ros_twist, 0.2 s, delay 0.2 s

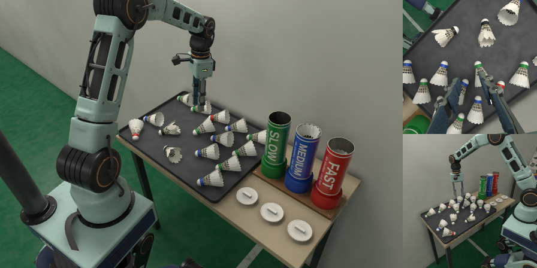R 533 57 177, -12 4 -99, 58 81 -4, 40. Camera -214 -517 845, 60 46 -66, 56 -82 -6

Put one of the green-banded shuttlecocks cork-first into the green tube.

twist: {linear: {x: 0.004, y: 0.024, z: -0.157}, angular: {x: 0.09, y: 0.07, z: 0.05}}
gripper: {position: 0.040}
